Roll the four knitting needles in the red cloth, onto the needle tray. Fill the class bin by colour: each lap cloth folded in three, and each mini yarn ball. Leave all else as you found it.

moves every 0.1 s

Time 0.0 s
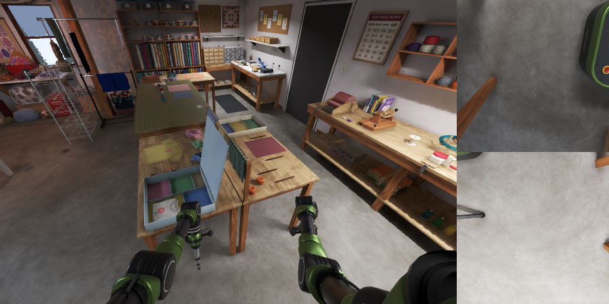C537 R590730364500600500478500598126t500425646i512574647m488574647e563650301 L460730356500600499523500403126t500575645i512426647m488426647e449635296 E487537

R499499499 L499498498
E491501
E467503
E434507
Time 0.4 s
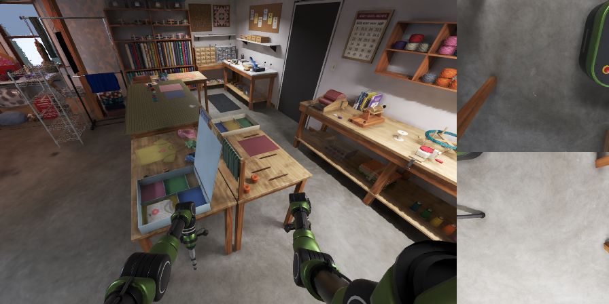C537 R580730370500600500471500596126t500425646i512574647m488574647e558650305 L451730353500600499530499404126t500575645i512426647m488426647e444634292 E483537

E402510
L500499497 E378513
R500498498 E368514
E373514
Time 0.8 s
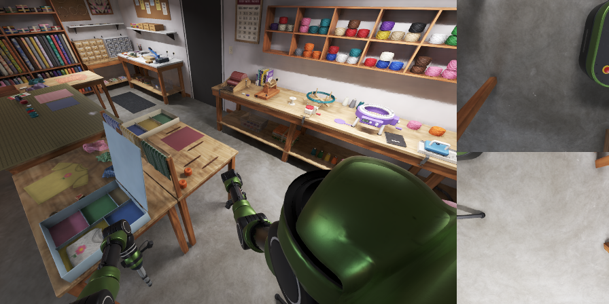C541 R501729392500600500428500569126t500425646i512574647m488574647e513649325 L397729314500600499572499431126t500575645i512426647m488426647e420633258 E454540

E393511
E426508
hold
hold
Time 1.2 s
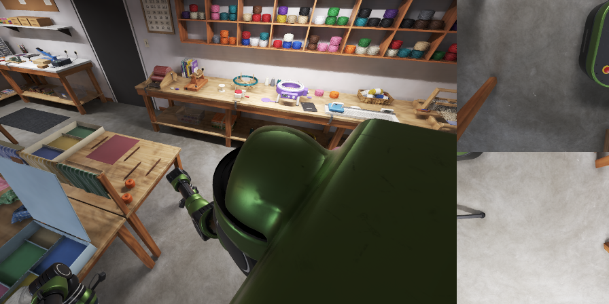C542 R450728385500600500410500543126t500425646i512574647m488574647e482648325 L375728278500600499590499457126t500575645i512426647m488426647e414633232 E436542

hold
hold
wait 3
E507500
E528502
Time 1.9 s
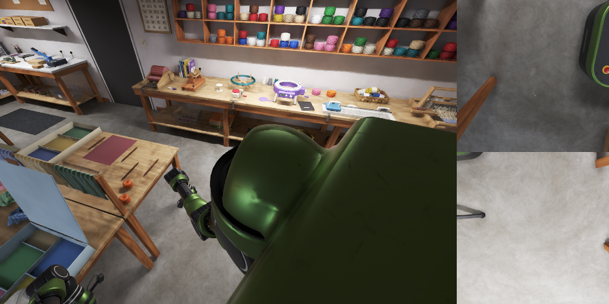C543 R450728385500600500410500544126t500425646i512574647m488574647e483648325 L375728279500600499590499457126t500575645i512426647m488426647e415633233 E436542

E558505
E592509
E620511
E638513
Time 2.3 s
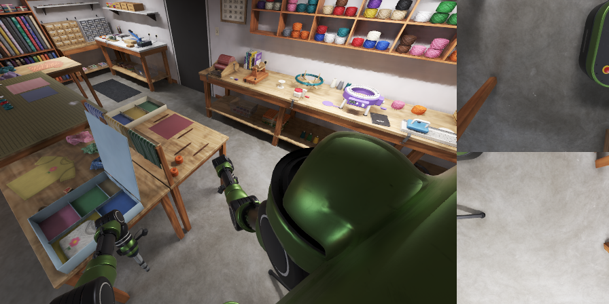C545 R514727392500600500434500575126t500425646i512574647m488574647e521648324 L404727323500600499567499425126t500575645i512426647m488426647e422632265 E459544

E645513
E639513
E621511
E592509
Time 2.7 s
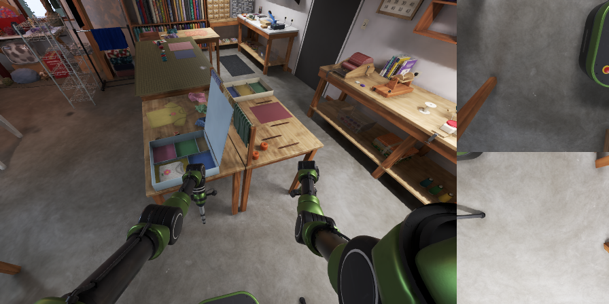C548 R601726358500600500486500599126t500425646i512574647m488574647e569647297 L471726360499600499515499401126t500575645i512426647m488426647e454631302 E492547

E556505
hold
hold
hold
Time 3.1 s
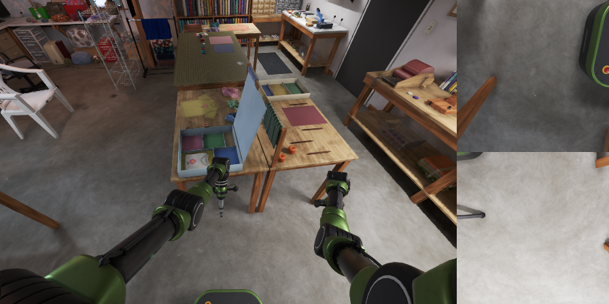C548 R618726342500600500500500600126t500425646i512574647m488574647e578646287 L489726363499600499501499400126t500575645i512426647m488426647e465631307 E500548

hold
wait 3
B500499500
B499497501
B499494502
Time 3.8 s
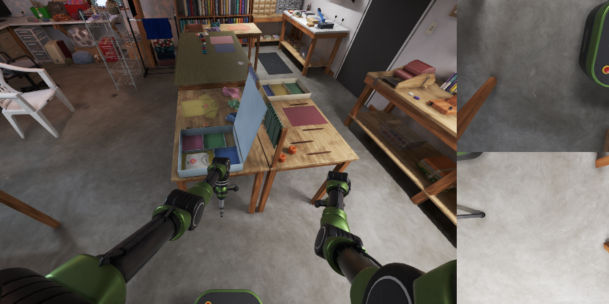C548 R618726342500600500500500600126t500425646i512574647m488574647e578646286 L489726363499600499501499400126t500575645i512426647m488426647e465631307 E500548

B499492503
B498491503
B498491503
B498491503
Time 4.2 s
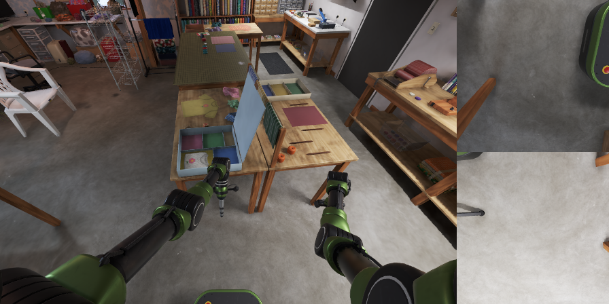C548 R618726342500600500500500600126t500425646i512574647m488574647e577646286 L489726363499600499501499400126t500575645i512426647m488426647e464631307 E500548

B499493503
B499496502
B500498501
hold
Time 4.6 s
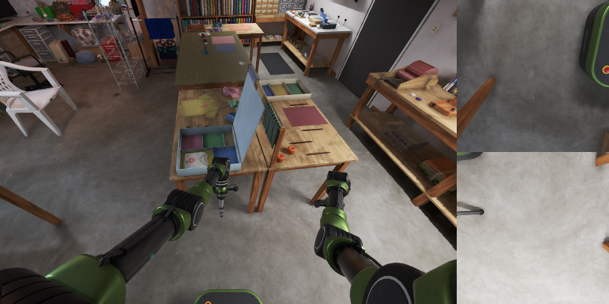C548 R617726342500600500500500600126t500425646i512574647m488574647e577646286 L489726363499600499501499400126t500575645i512426647m488426647e464631307 E500548

hold
hold
hold
hold
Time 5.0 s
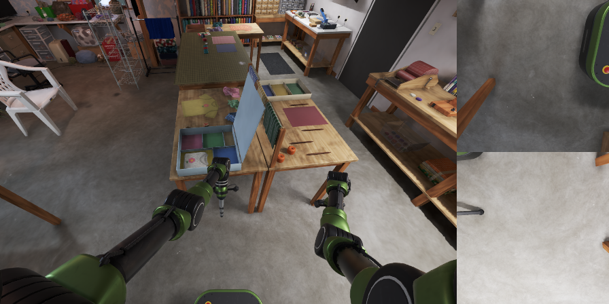C548 R618726342500600500500500600126t500425646i512574647m488574647e578646286 L489726363499600499501499400126t500575645i512426647m488426647e465631307 E500548

hold
hold
hold
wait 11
B501500498
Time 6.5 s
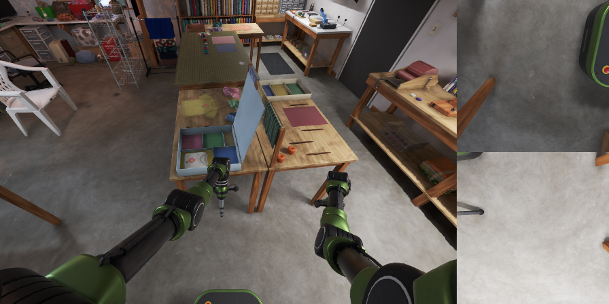C548 R618726342500600500500500600126t500425646i512574647m488574647e578646286 L489726363499600499501499400126t500575645i512426647m488426647e465631307 E500548

B503501491
B506503479
B509506466
B513507454
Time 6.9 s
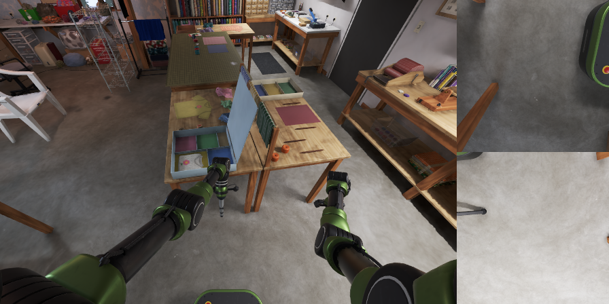C548 R618726342500600500500500600126t500425646i512574647m488574647e578646287 L489726363499600500501500400126t500575645i512426647m488426647e465630308 E500548

B517508444
B519509436
B520510430
B522510426
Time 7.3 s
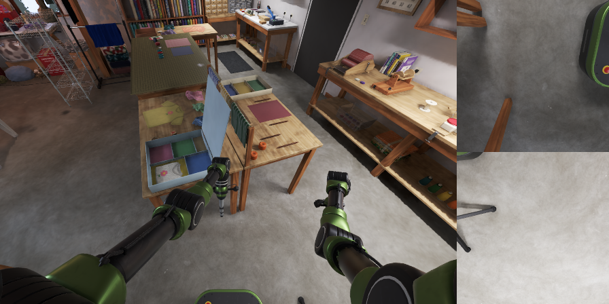C548 R618726342500600500500500600126t500425646i512574647m488574647e578646286 L489726363499600499501499400126t500575645i512426647m488426647e465630307 E500548

B523510423
B522510423
B521510426
B520510431
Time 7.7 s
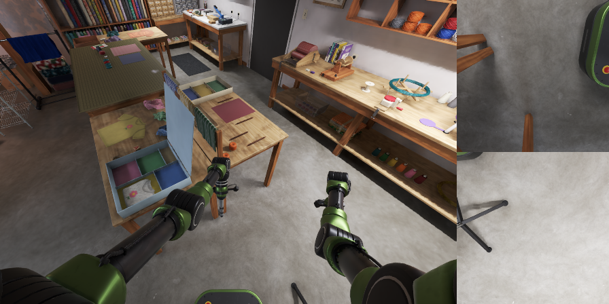C548 R618726342500600500500500600126t500425646i512574647m488574647e578646286 L489726363499600499501499400126t500575645i512426647m488426647e465630307 E500548

B519509437
B516507446
B513506456
B509505467
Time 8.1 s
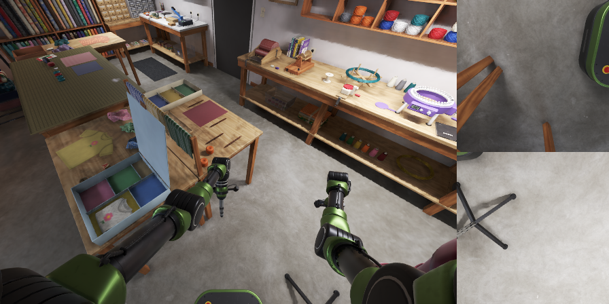C548 R618726342500600500500500600126t500425646i512574647m488574647e578646286 L489726362499600499501499400126t500575645i512426647m488426647e465631307 E500548

B506503480
hold
B504500499
B508499500
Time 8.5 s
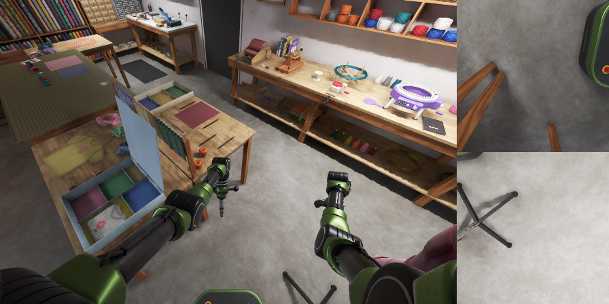C548 R618726342500600500500500600126t500425646i512574647m488574647e577647286 L489726363499600499501499400126t500575645i512426647m488426647e465631307 E500548

B515499500
B521499501
B528498500
B533498500
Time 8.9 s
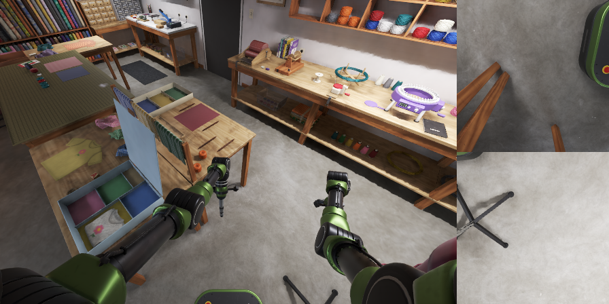C548 R618726343500600500500500600126t500425646i512574647m488574647e578646288 L489726363499600499501500400126t500575645i512426647m488426647e465630309 E500548

B537498500
B541497500
B544497500
B547497501
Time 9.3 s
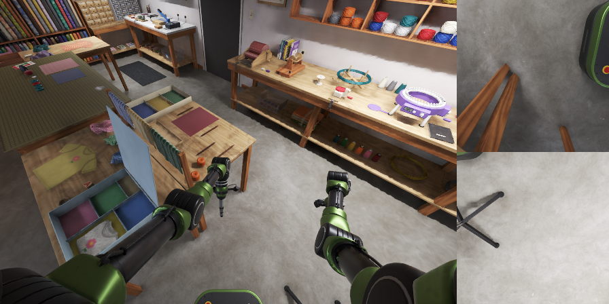C548 R618726342500600500500500600126t500425646i512574647m488574647e578646287 L489726363499600500501500400126t500575645i512426647m488426647e465630308 E500548

B550496501
B553496500
B554496500
B554496500
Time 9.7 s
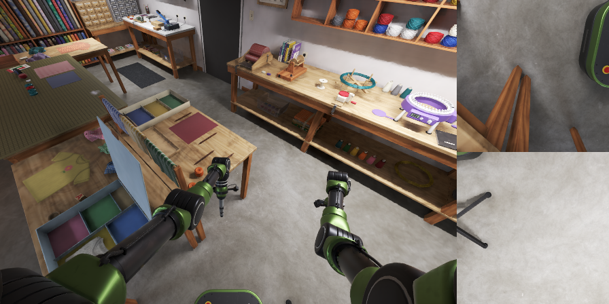C548 R618726342500600500500500600126t500425646i512574647m488574647e578646287 L489726363499600499501499400126t500575645i512426647m488426647e465630308 E500548

B553496500
B552497500
B550497500
B548497500
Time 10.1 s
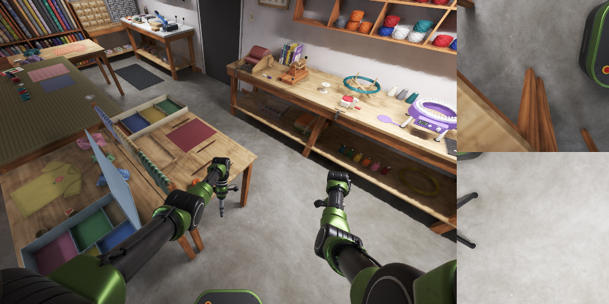C548 R618726342500600500500500600126t500425646i512574647m488574647e577646286 L489726363499600499501499400126t500575645i512426647m488426647e465631307 E500548

B545497500
B542497500
B537497500
B532497501
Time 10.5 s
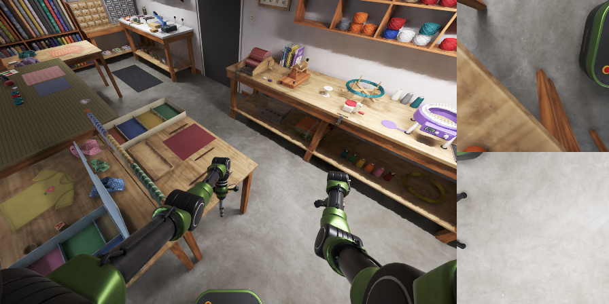C549 R618726341500600500500500600126t500425646i512574647m488574647e578646285 L489726362499600499501499400126t500575645i512426647m488426647e465631306 E500548

B527498501
B522499500
B516499499
B510499500
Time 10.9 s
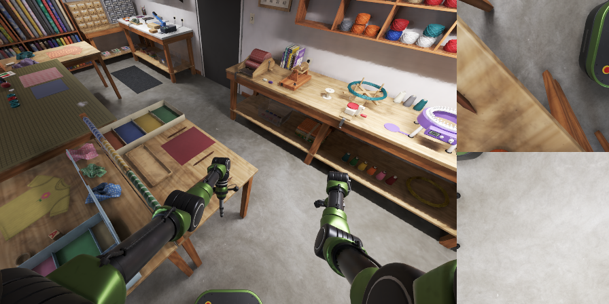C549 R618726341500600500500500600126t500425646i512574647m488574647e577647285 L489726362499600499501499400126t500575645i512426647m488426647e465631306 E500548

hold
hold
hold
hold
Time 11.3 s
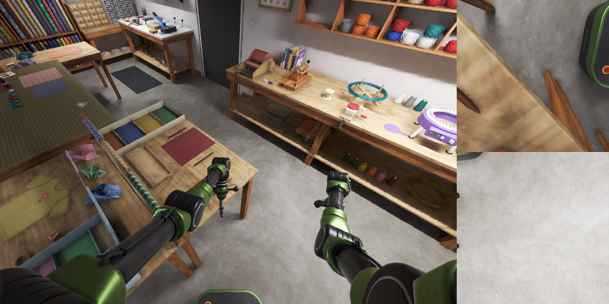C548 R618726342500600500500500600126t500425646i512574647m488574647e577647286 L489726363499600499501499400126t500575645i512426647m488426647e465631307 E500548

hold
hold
hold
hold
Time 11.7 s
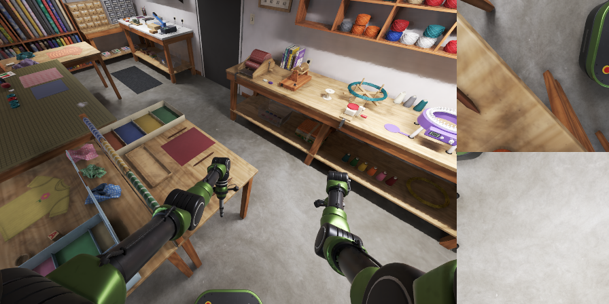C548 R618726342500600500500500600126t500425646i512574647m488574647e578646286 L489726363499600499501499400126t500575645i512426647m488426647e465630307 E500548

hold
hold
B501499500
B506495502
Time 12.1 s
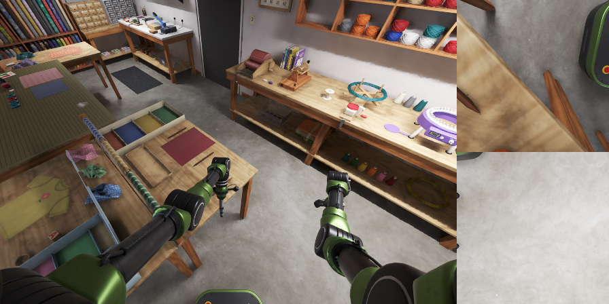C548 R618726342500600500500500600126t500425646i512574647m488574647e578646287 L489726363499600499501499400126t500575645i512426647m488426647e465631307 E500548

B513489504
B520482506
B526477507
B533472509
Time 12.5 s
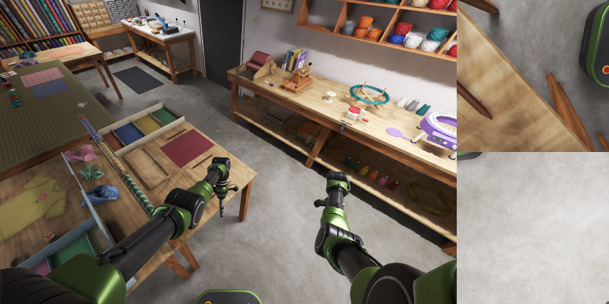C548 R618725343500600500500500600126t500425646i512574647m488574647e579646288 L490726364500600500501500400126t500575645i512426647m488426647e466630309 E500548

B538467510
B542463512
B546461513
B549458514
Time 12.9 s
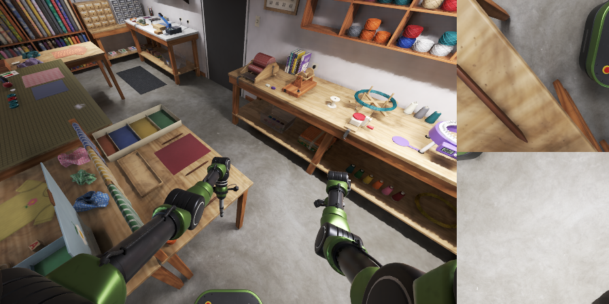C548 R618726343500600500500500600126t500425646i512574647m488574647e578646287 L489726363499600500501500400126t500575645i512426647m488426647e465630308 E500548

B551456514
B553455514
B554455515
B553455515
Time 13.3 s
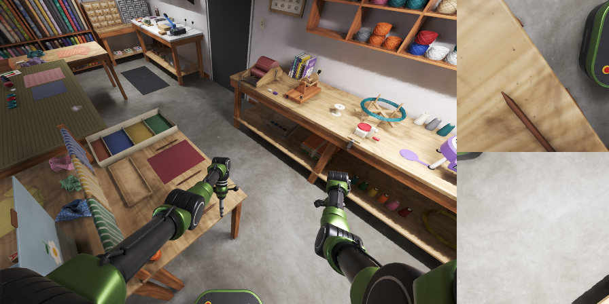C548 R618726342500600500500500600126t500425646i512574647m488574647e578646287 L489726363499600499501499400126t500575645i512426647m488426647e465630308 E500548

B551456514
B549458513
B546460513
B542464512
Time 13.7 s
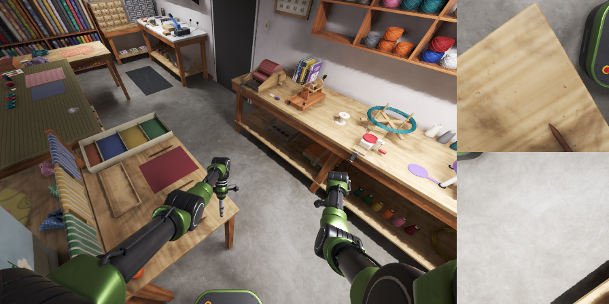C548 R617726342500600500500500600126t500425646i512574647m488574647e577646286 L489726362499600499501499400126t500575645i512426647m488426647e464631306 E500548

B537468510
B531473509
B525478507
B519483505
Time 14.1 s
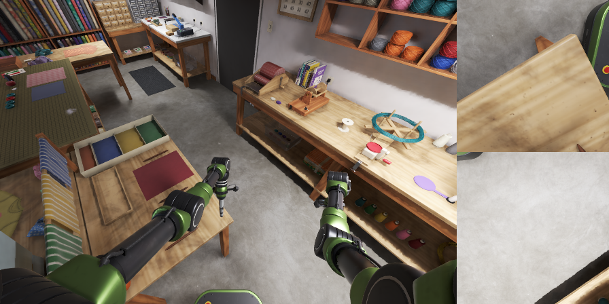C549 R617726341500600500500500600126t500425646i512574647m488574647e576647285 L488726362499600499501499400126t500575645i512426647m488426647e463631305 E500548

B513489504
B506495502
B501496503
B501492508
